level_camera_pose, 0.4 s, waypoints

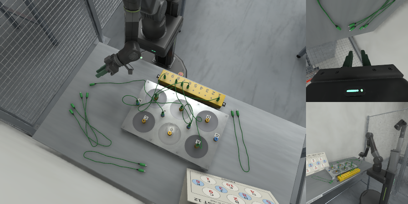R -289 1029 582, -83 48 -27, 7 -39 -92, 25. Base. Camera 1195, 0 93 38, 100 0 0
R428757396417548473507461408025 B500500500

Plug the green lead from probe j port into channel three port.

R416786401426564480526500403025
